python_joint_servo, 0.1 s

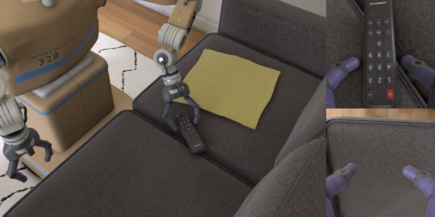R joints 158 52 -116 125 -84 27 68, 398 -337 137, 0 0 -100, 0 100 0, 62, tips 0 -40 146, 0 39 147. L joints 108 30 -95 108 -55 -36 -144, 576 113 16, 57 -28 -77, -50 -86 -6, 59, tips 0 38 146, 0 -38 147. Torso joints 37. Camera 972 -488 942, -41 50 -76, 78 62 -1
right.servo_j([2.759, 0.910, -2.019, 2.175, -1.469, 0.480, 1.183])
right.gripper.move(0.062)
right.move_thumb(0.000, -0.040, 0.146)
right.move_index(0.000, 0.039, 0.147)
left.servo_j([1.890, 0.522, -1.656, 1.883, -0.963, -0.621, -2.522])
left.gripper.move(0.059)
left.move_thumb(0.000, 0.038, 0.146)
left.move_index(0.000, -0.038, 0.147)
torso.move(0.037)

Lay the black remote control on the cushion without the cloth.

right.servo_j([2.760, 0.908, -2.019, 2.173, -1.470, 0.481, 1.181])
right.move_thumb(0.000, -0.039, 0.146)
left.servo_j([1.891, 0.517, -1.660, 1.879, -0.971, -0.626, -2.520])
left.move_thumb(0.000, 0.037, 0.146)
left.move_index(0.000, -0.037, 0.147)
